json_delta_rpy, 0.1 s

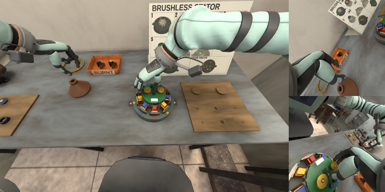R 427 8 947, 1 -1 -100, -27 96 -1, 30, tips 13 18 105, 21 61 105, 5 61 105. L 466 273 1002, 0 0 -100, -97 26 0, 16, tips 13 -19 104, 13 -59 105, 6 -36 62. Base. Head 3 41. Camera 215 5 1231, 54 4 -84, 6 -100 -2

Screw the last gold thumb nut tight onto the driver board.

{"right": {"rotation": {"roll": -0.1, "pitch": 0.0, "yaw": 10.0}, "grip": 0.37}}
